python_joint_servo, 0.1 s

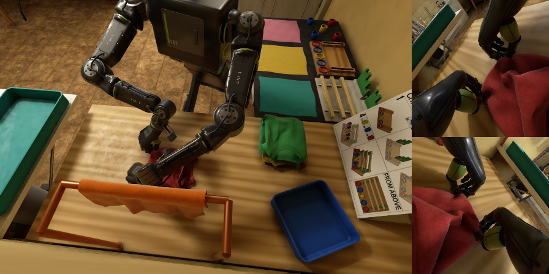R joints 66 9 -99 98 39 -102 130, 419 -5 16, -5 5 -100, 78 -62 -7, 1, tips 16 43 122, 20 60 125, 4 59 125, -13 54 122, -27 56 109. L joints 71 15 -91 51 113 -60 -73, 544 37 15, 1 6 -100, 13 99 6, 3, tips 16 -42 122, 22 -60 125, 4 -60 124, -13 -56 122, -28 -58 110. Torso joints 444. Base. Camera 701 374 812, -47 -22 -86, -43 90 0
right.servo_j([1.159, 0.163, -1.730, 1.703, 0.688, -1.788, 2.271])
right.gripper.move(0.001)
right.move_thumb(0.016, 0.043, 0.122)
right.move_index(0.020, 0.060, 0.125)
right.move_middle(0.004, 0.059, 0.125)
right.move_ring(-0.013, 0.054, 0.122)
right.move_little(-0.027, 0.056, 0.109)
left.servo_j([1.243, 0.259, -1.588, 0.884, 1.964, -1.055, -1.279])
left.gripper.move(0.003)
left.move_thumb(0.016, -0.042, 0.122)
left.move_index(0.022, -0.060, 0.125)
left.move_middle(0.004, -0.060, 0.124)
left.move_ring(-0.013, -0.056, 0.122)
left.move_little(-0.028, -0.058, 0.110)
torso.move(0.444)
base.move(0.000, 0.000, 0.000)

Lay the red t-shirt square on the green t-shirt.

right.servo_j([1.163, 0.160, -1.723, 1.712, 0.696, -1.804, 2.271])
right.gripper.move(0.000)
right.move_thumb(0.018, 0.065, 0.111)
right.move_index(0.020, 0.042, 0.118)
right.move_middle(0.005, 0.053, 0.122)
left.servo_j([1.250, 0.270, -1.588, 0.909, 1.958, -1.057, -1.263])
left.gripper.move(0.000)
left.move_thumb(0.019, -0.065, 0.111)
left.move_index(0.020, -0.043, 0.119)
left.move_middle(0.005, -0.053, 0.121)
left.move_ring(-0.013, -0.055, 0.122)
left.move_little(-0.028, -0.057, 0.110)
